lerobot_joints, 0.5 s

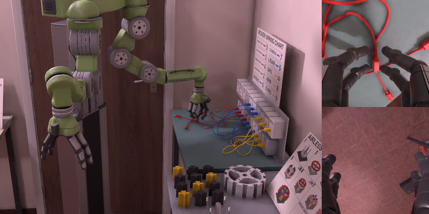R joints 63 6 87 23 111 158 44, 296 -618 297, 0 0 -100, 100 7 0, 126, tips 18 -74 147, 18 74 147, -18 74 147, -18 -74 147. L joints 49 -33 78 43 34 -107 46, 317 470 38, 0 1 -100, -48 -88 -1, 19, tips 19 17 147, 18 -18 146, -18 -17 147, -18 17 147. Torso joints 822. Base. Camera 1062 -1501 918, -41 83 -37, 89 45 1
{"right_j1.pos": 62.9, "right_j2.pos": 5.8, "right_j3.pos": 87.3, "right_j4.pos": 23.3, "right_j5.pos": 110.9, "right_j6.pos": 158.3, "right_j7.pos": 44.0, "right_grip.pos": 100, "right_thumb_x.pos": 18.4, "right_thumb_y.pos": -73.9, "right_thumb_z.pos": 146.7, "right_index_x.pos": 18.4, "right_index_y.pos": 73.7, "right_index_z.pos": 146.7, "right_middle_x.pos": -18.4, "right_middle_y.pos": 73.7, "right_middle_z.pos": 146.7, "right_ring_x.pos": -18.4, "right_ring_y.pos": -73.7, "right_ring_z.pos": 146.7, "left_j1.pos": 48.9, "left_j2.pos": -32.6, "left_j3.pos": 77.8, "left_j4.pos": 43.3, "left_j5.pos": 33.5, "left_j6.pos": -106.7, "left_j7.pos": 46.3, "left_grip.pos": 15, "left_thumb_x.pos": 18.7, "left_thumb_y.pos": 17.5, "left_thumb_z.pos": 146.7, "left_index_x.pos": 18.4, "left_index_y.pos": -17.6, "left_index_z.pos": 146.4, "left_middle_x.pos": -18.4, "left_middle_y.pos": -17.0, "left_middle_z.pos": 146.8, "left_ring_x.pos": -18.4, "left_ring_y.pos": 17.1, "left_ring_z.pos": 146.7, "t1.pos": 821.5, "forward.pos": 0.0, "left.pos": 0.0, "turn_left.pos": 0.0}

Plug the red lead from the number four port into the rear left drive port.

{"right_j1.pos": 62.9, "right_j2.pos": 5.8, "right_j3.pos": 87.3, "right_j4.pos": 23.3, "right_j5.pos": 110.9, "right_j6.pos": 158.3, "right_j7.pos": 44.0, "right_grip.pos": 100, "right_thumb_x.pos": 18.4, "right_thumb_y.pos": -73.8, "right_thumb_z.pos": 146.7, "right_index_x.pos": 18.4, "right_index_y.pos": 73.6, "right_index_z.pos": 146.7, "right_middle_x.pos": -18.4, "right_middle_y.pos": 73.6, "right_middle_z.pos": 146.7, "right_ring_x.pos": -18.4, "right_ring_y.pos": -73.6, "right_ring_z.pos": 146.7, "left_j1.pos": 48.3, "left_j2.pos": -34.0, "left_j3.pos": 75.2, "left_j4.pos": 45.6, "left_j5.pos": 30.2, "left_j6.pos": -100.9, "left_j7.pos": 43.9, "left_grip.pos": 15, "left_thumb_x.pos": 18.7, "left_thumb_y.pos": 18.0, "left_thumb_z.pos": 146.8, "left_index_x.pos": 18.4, "left_index_y.pos": -17.5, "left_index_z.pos": 146.5, "left_middle_x.pos": -18.4, "left_middle_y.pos": -17.1, "left_middle_z.pos": 146.9, "left_ring_x.pos": -18.4, "left_ring_y.pos": 17.2, "left_ring_z.pos": 146.8, "t1.pos": 821.5, "forward.pos": 0.0, "left.pos": 0.0, "turn_left.pos": 0.0}
